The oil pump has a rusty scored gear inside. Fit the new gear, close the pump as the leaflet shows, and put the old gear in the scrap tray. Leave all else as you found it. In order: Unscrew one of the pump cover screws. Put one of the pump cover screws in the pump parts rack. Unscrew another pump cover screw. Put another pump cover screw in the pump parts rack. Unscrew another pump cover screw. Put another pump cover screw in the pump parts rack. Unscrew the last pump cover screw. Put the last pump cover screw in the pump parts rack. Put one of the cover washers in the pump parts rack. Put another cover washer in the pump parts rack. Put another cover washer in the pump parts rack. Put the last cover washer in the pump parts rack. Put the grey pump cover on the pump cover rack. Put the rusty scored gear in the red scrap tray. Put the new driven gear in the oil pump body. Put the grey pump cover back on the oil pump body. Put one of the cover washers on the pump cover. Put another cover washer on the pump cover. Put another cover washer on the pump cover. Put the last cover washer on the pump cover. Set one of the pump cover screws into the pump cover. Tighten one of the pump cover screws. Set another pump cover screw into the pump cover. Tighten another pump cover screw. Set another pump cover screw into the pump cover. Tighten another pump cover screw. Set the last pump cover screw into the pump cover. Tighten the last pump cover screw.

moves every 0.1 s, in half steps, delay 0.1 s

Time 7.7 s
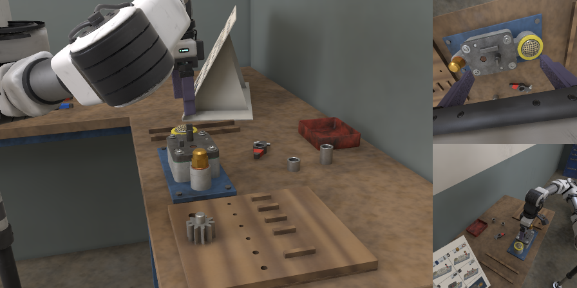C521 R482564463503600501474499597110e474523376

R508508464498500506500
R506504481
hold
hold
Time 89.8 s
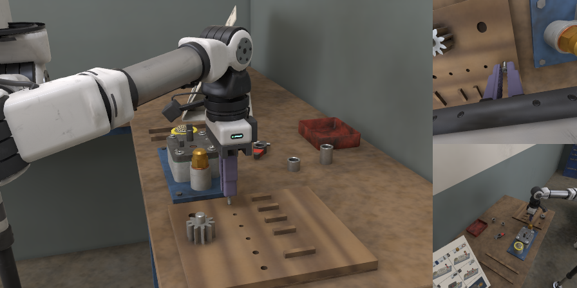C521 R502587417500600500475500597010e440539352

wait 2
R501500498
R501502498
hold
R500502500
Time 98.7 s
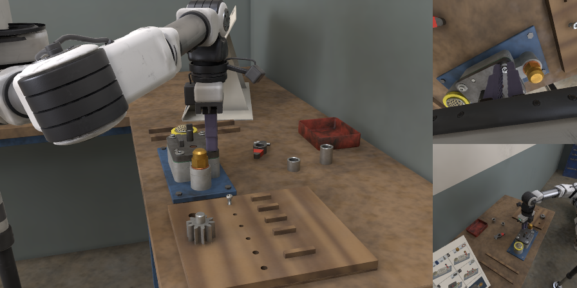C521 R494580449500600500519500402010e463532365

R500500500500392500500e504516499
R500500500500390500500e500500500
R500500500500390500500e502508501
R500502500500390500500e498494499
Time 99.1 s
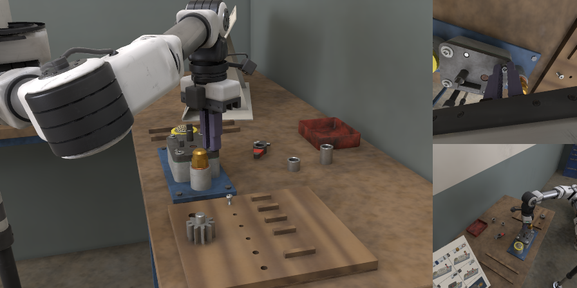C521 R494580449500600500578500437010e464534365

R500502500500392500500e498494499
R500502500500392500500
R500502500499390502500e500500500
R500502500499390502500e500496500
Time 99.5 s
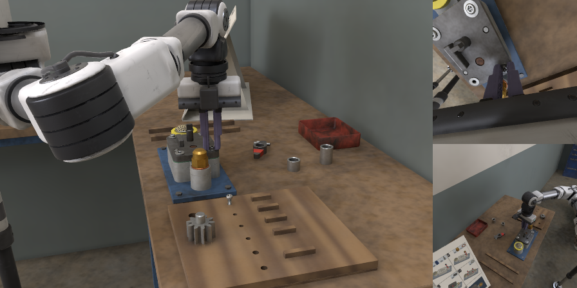C521 R494580448500600500598500521010e464535365

R501502498500390500500e500504500
R501502498500390500500e496494499
R501502498500392500500
R501502498500392500500e502510501
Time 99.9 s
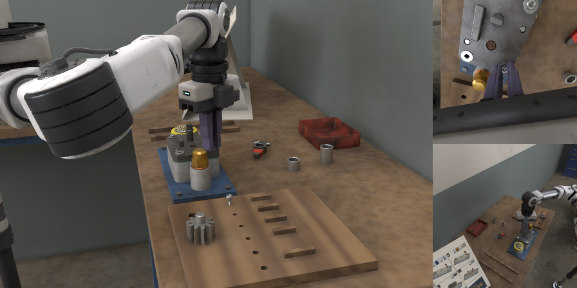C521 R494580448500600500561500579010e463534365

R500502500500390500500e500494500
R500502500500390500500e500498500
R502502501500390500500e504508501
R502502499500390500500e499496502
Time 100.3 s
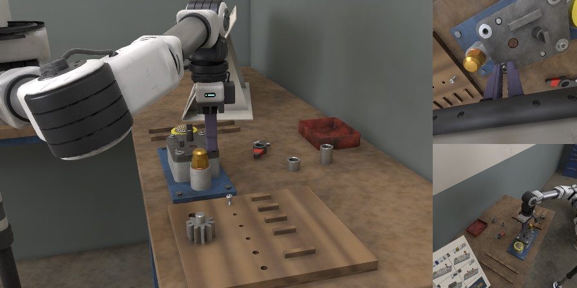C521 R495580448500600500476500597010e464535365

R502502499500394500500
R502502501501402498500
R502502501501416498500
R502502501500438500500
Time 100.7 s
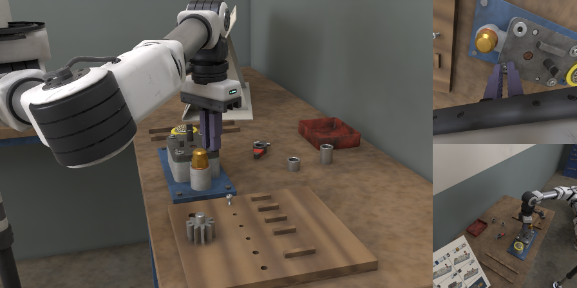C521 R495580448500600500418500557010e464538365

R500502500498458499500
R500502500500478500500
hold
R500502500500500500500
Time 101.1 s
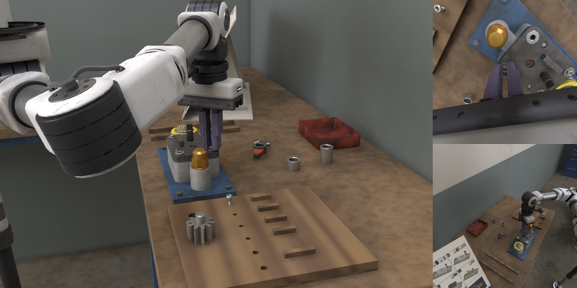C521 R495580448500600500408500540010e465540365

hold
R500502500500500500515
R500502500500500500508
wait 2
R500500500500504500500
R502498501500512500500
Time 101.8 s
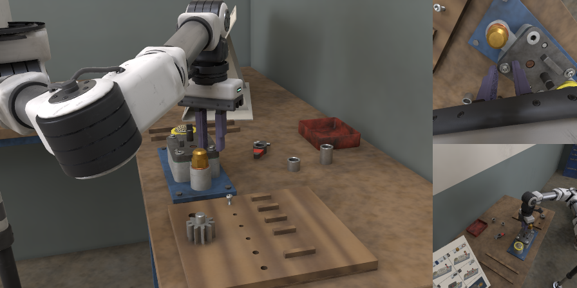C521 R495580448500600500408500540018e465540365

R502498501500526500500
R500500500500546500500
R500500500500568500500
R500500500500588500500e488464497
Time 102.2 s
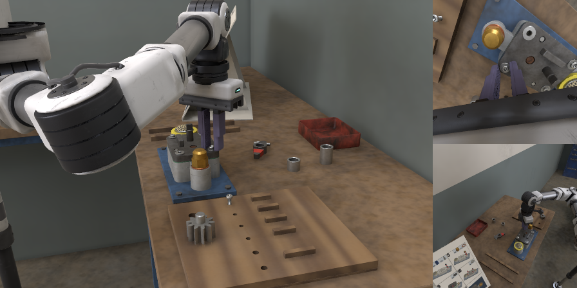C521 R495580448500600500417500556018e465538365

R500500500500602500500e486458498
R498500499500608500500e488462499
R500500500500610500500
R500500500500608500500
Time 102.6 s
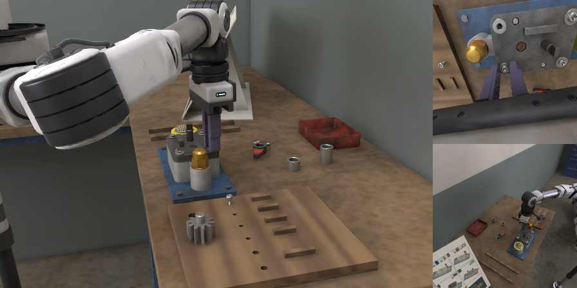C521 R495580448500600500474500597018e462531365

R500500500500608500500
R500500500501610498500
R500500500500610500500
R498500499500610500500
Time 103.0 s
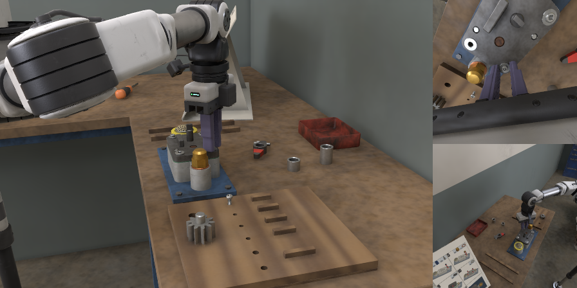C521 R495580448500600500551500586018e460523365

R500500500500610500500e489474503
R500500500500608500500e494490500
R502500501500608500500e501506498
R502500501500610500500e501504498
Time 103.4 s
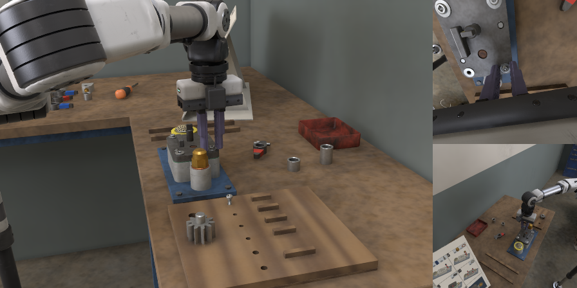C521 R494580448500600500597501523018e458517366

R500500500500610500500e498494499
R500500500500608500500e501500498
R500500500500608500500e498492501
R500500500500610500500e500504500
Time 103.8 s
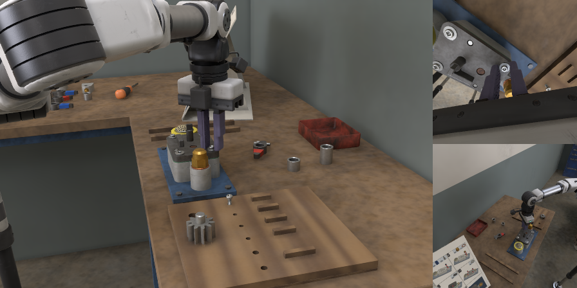C521 R494580448500600500585501447018e458517366

R498500499498610499500e498498501
R499500502500608500500e504508499
R500500500500608500500e502498501
R500502500500610500500e502500501
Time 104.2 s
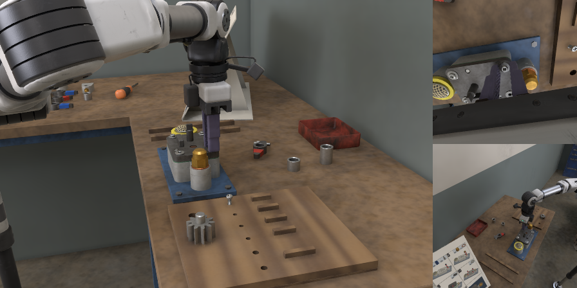C521 R494580449500600501511501401018e458517366

R498502499498610499500e499498502
R500500500500610500500e498494501
R502500501500608500500e500500500
R500498500500598500500e499494502
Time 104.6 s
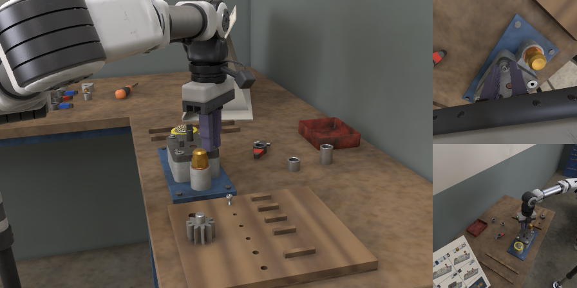C521 R494580449500600500444500417018e458517366

R500500500500584500500e500500500
R500500500500564500500e505512497
R500502500500542500500e504514499
R502500501500520500500e502504501
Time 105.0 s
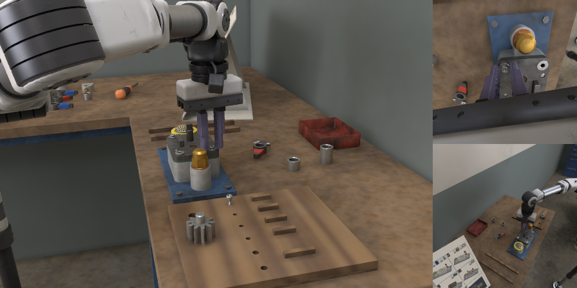C521 R495580449500600500406500465018e458517366

hold
hold
hold
R500500500500500500482
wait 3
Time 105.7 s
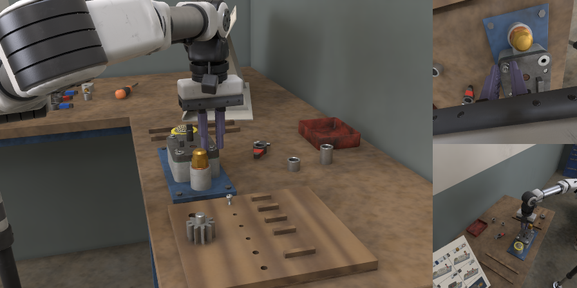C521 R495580449500600500404500474018e458518366

hold
hold
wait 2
R500500500500498500500
R500500500500488500500
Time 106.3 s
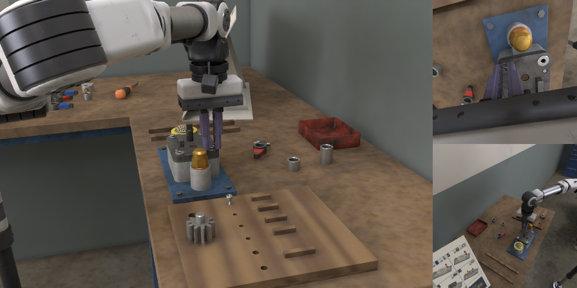C521 R495580449500600500404500473010e458518366

R500498500500476500500
R500498500500454500500
R500498500500432500500
R500498500500412500500
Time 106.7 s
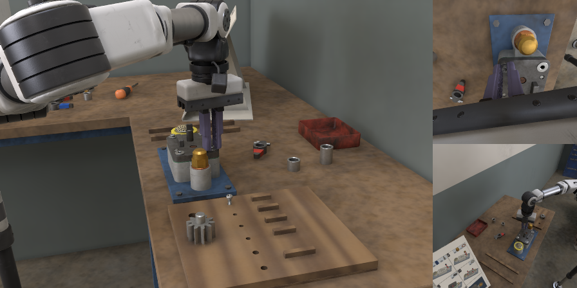C521 R495580449500600500417500444010e459521365

R500500500500400500500e514542496
R500500500500394500500e515546498
R500500500500390500500
R500500500500390500500
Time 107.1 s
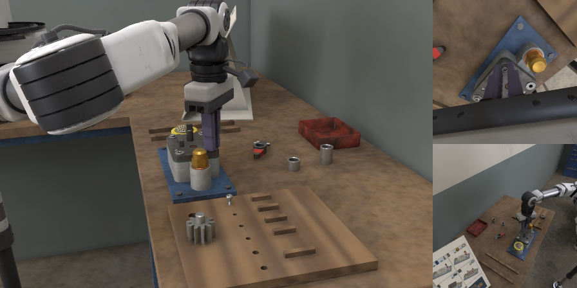C521 R495580449500600500469500405010e462528365

R500500500500390500500
R500500500500392500500
R500498500500392500500e500502500
R500500500500390500500
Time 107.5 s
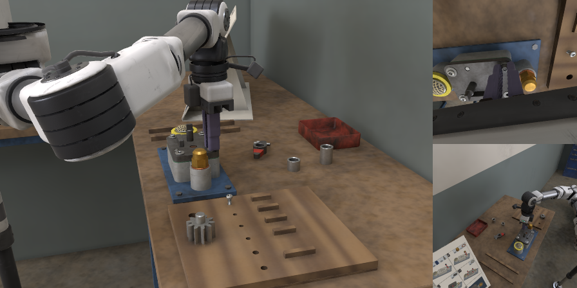C521 R494580449500600500547500411010e464535365

R500500500500390500500e498494499
R500500500500390500500e498490499
R500500500500392500500
R500500500500392500500e500504500
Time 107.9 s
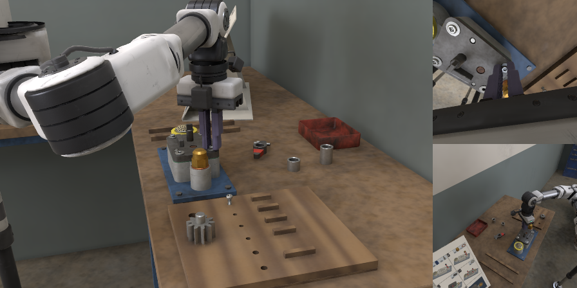C521 R494580449500600500598500482010e464535365

R500500500500390500500e498496499
R500500500500390500500e502506501
R501500498500390500500e496494499
R501500498499390502500e498496499
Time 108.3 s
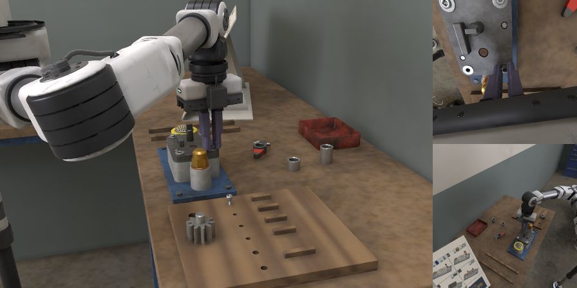C521 R494580448500600500587500549010e464535365

R501500498500392500500e503512503
R500500500500392500500e500496500
R500500500500390500500e498494499
R500500500500390500500e500502500
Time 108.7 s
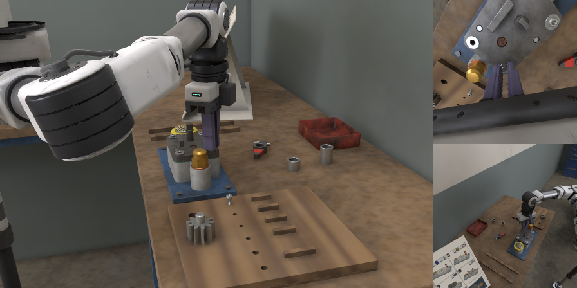C521 R494580448500600500525500597010e464535365

R500500500500390500500e499494502
R500500500500390500500e502500501
R500500500500392500500
R500500500500402500500
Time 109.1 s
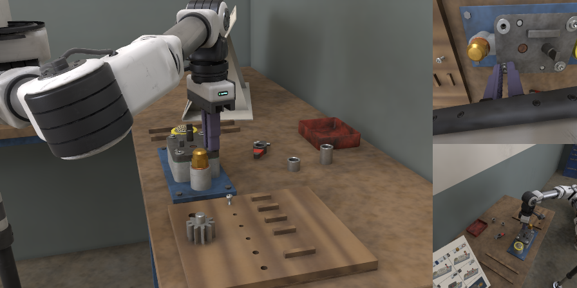C521 R495580448500600500448500585010e463534364

R500500500500416500500
R500502500500438500500
R500502500500458500500
R500502500500478500500
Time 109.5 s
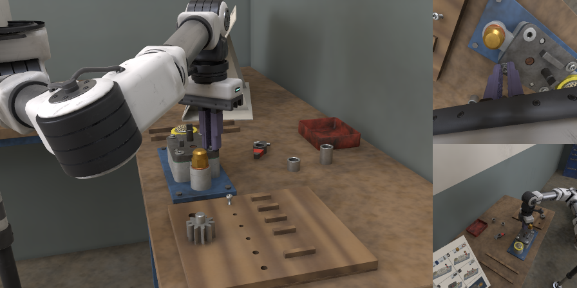C521 R495580448500600500411500546010e465540365

hold
hold
R500502500500502500514
R500502500500502500508
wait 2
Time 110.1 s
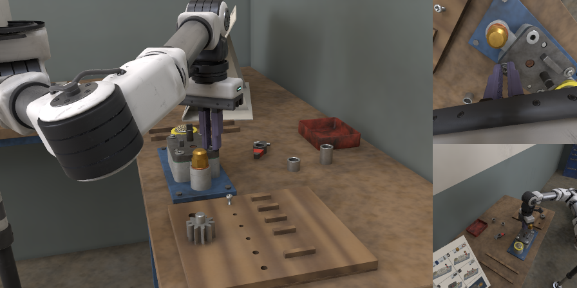C521 R495580448500600500408500540012e465541365

hold
hold
hold
R500500500500510500500
R502500501500524500500
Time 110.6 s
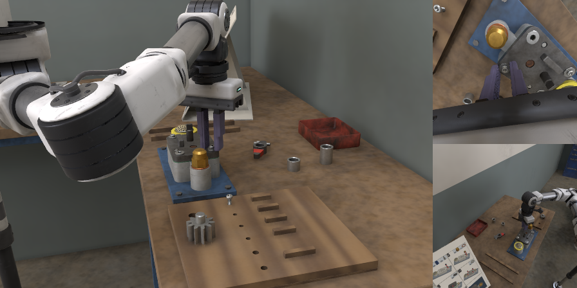C521 R495580448500600500409500541018e465541365

R502498501500548500500
R500498500500568500500
R500500500500588500500
R500500500500602500500
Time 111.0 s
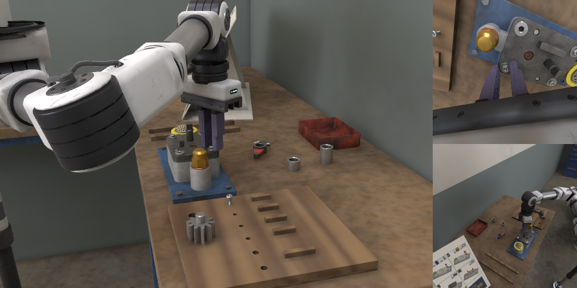C521 R495580448500600500432500573018e465538365

R500500500500608500500
R500500500500608500500e486458498
R500500500500608500500
R498500499500610500500
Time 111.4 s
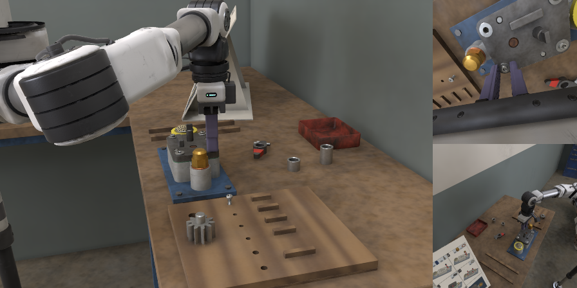C521 R495580448500600500503500600018e463531365

R498500499500610500500
R500500500500610500500
R500500500500608500500
R500500500500608500500
